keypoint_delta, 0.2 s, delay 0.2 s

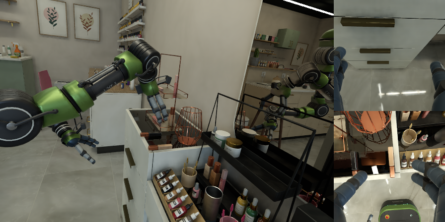R -9 222 653, 36 92 14, 36 0 -93, 69, tips 0 -44 145, 12 42 147, -12 42 147. L -294 472 752, 72 65 23, 29 2 -96, 126, tips 0 75 145, 12 -74 147, -12 -74 147. Camera 1231, 3 30 95, 99 -11 0

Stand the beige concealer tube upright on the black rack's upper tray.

R500544500498499504501499496t500500500i500500500m500500500 L500543500500501501500501501
